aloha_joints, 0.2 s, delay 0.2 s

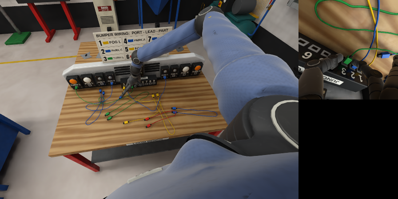R joints 86 41 -122 88 -42 -12 35, 860 -316 904, 28 5 -96, -19 98 0, 77, tips 0 -26 175, 15 126 155, -15 21 178. Torso joints 945. Base. Head -30 53. Camera 122 -45 1752, 52 -30 -80, -51 -86 0
[1.501, 0.715, -2.137, 1.535, -0.726, -0.207, 0.608, 0.51, 0.000, -0.026, 0.175, 0.015, 0.126, 0.155, -0.015, 0.021, 0.178, 0.945, 0.000, 0.000, 0.000, -0.532, 0.918]

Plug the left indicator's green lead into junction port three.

[1.500, 0.712, -2.136, 1.529, -0.725, -0.198, 0.601, 0.44, 0.000, -0.020, 0.174, 0.015, 0.126, 0.155, -0.015, 0.015, 0.179, 0.945, 0.000, 0.000, 0.000, -0.531, 0.918]
